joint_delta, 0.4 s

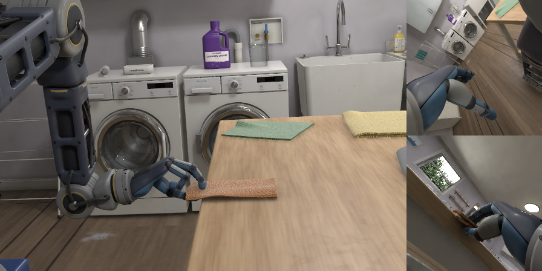R joints 7 65 4 105 84 -100 -10, 643 -380 9, -2 -87 -50, -1 -50 87, 12, tips 13 26 105, 20 52 105, 5 51 105, -8 34 56. L joints 2 9 31 117 134 -29 -117, 641 -40 215, 0 0 -100, -100 0 0, 81, tips 13 10 103, 18 -89 104, 3 -89 105, -11 -90 102. Torso joints 523. Camera -290 -481 318, 97 9 -22, 7 -100 -6

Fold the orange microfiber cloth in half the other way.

R498500501500502498499488t501510496i499492498m500493498r500500497
